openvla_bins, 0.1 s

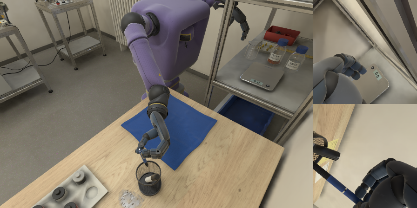R -31 138 493, -65 65 -39, 75 46 -48, 4, tips 16 20 106, 26 40 100, 7 40 100. L 376 -341 871, 3 71 70, -75 -45 49, 83, tips 17 11 104, 26 -92 107, 7 -92 107. Camera 1553, -3 -71 -70

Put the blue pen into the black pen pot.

129 136 138 128 128 128 0 128 128 128 128 128 128 128 128 128 128 128 128 128 128 128 255 128 128 128 128 128 128 128 128 128
